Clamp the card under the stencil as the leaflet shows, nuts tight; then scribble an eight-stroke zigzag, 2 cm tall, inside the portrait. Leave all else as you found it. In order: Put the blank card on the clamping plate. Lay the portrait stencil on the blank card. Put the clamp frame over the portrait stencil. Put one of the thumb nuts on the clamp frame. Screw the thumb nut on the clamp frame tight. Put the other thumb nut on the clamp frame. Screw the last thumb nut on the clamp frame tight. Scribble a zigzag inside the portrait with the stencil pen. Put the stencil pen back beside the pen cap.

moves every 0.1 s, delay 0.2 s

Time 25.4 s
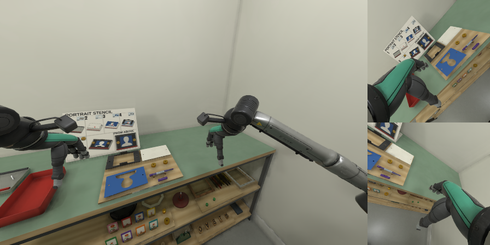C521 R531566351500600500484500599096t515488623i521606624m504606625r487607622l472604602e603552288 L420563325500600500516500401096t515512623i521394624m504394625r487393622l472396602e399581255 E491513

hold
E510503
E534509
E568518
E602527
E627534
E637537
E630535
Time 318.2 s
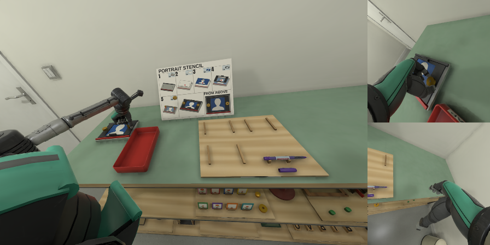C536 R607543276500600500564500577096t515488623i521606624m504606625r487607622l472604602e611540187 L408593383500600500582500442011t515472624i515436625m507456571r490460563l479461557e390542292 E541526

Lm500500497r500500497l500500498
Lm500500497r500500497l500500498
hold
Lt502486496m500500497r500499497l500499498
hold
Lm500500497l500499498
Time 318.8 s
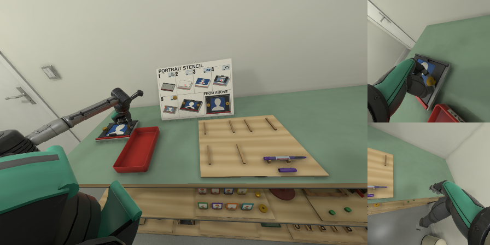C536 R607543276500600500564500577096t515488623i521606624m504606625r487607622l472604602e611540187 L408593383500600500582500442011t515472624i515436625m507456565r491459558l479460553e390542292 E541526

Lm500499498r499499499
hold
hold
Lm500500499r500499499l500499499
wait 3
Lt501493498i501506498m500500501r500500501l500500501
Lt500504500i500496500m500500502r500501502l500501502
Lt500505500i500495500m500500503r500501503
Lm500500503l501501502
Li500498500m500500503r500500502l501500502
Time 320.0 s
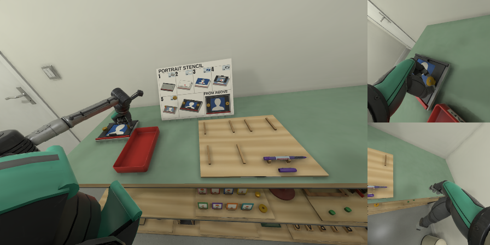C536 R607543276500600500564500577096t515488623i521606624m504606625r487607622l472604602e611540187 L408593383500600500582500442016t515475624i515433625m507455564r490459558l478459552e390542292 E541526

Lr500500502
Lt500499500i500502500m500500502
Lt500493499i500507499l500500501
Lt501486498i501514498r500500501
Lt501482496i502517496m500500501
Lt498485497i503516496
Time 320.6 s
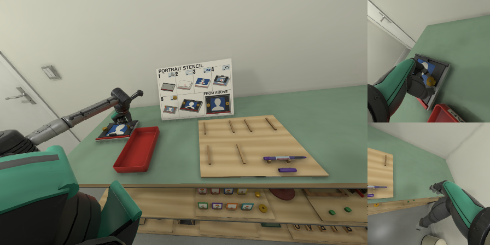C536 R607543276500600500564500577096t515488623i521606624m504606625r487607622l472604602e611540187 L408593383500600500582500442013t515473624i515435625m507456568r490459561l478459555e390542292 E541526

Lr500500501
Lt498484496i504516495l500500501
Lt497484496i504516495m500500501
Lt497483496i504516495
Lt498482497i503517495
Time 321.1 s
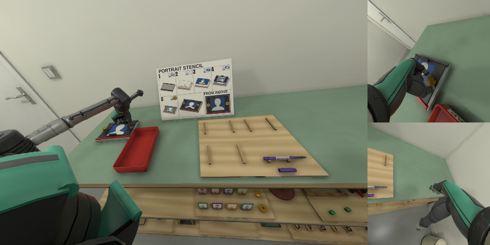C536 R607543276500600500564500577096t515488623i521606624m504606625r487607622l472604602e611540187 L408593383499600500582500442011t512472624i517436626m507456569r490459562l478459555e390542292 E541526

Lt499481497i502518495
Lt501481497i501518495
hold
Lt497498500i503503499
Lt495502500i503499499
